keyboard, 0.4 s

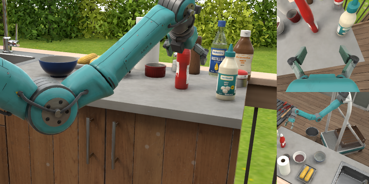R 157 177 1037, 26 68 69, 88 13 -47, 96. Camera 1232, 1 27 96, 100 -4 0

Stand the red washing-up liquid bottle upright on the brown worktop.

> r3 w63 i8 q7 l6
